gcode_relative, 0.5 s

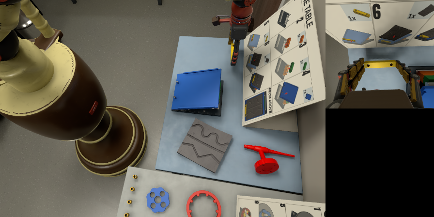R 702 400 56, 4 1 -100, 21 -98 0, 95. Camera 719 -203 793, -26 34 -91, 93 35 -13

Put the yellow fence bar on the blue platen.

G91 G1 X-84.3 Y-60.2 Z52.3 A1.0 B-5.3 C-0.6 S84.6
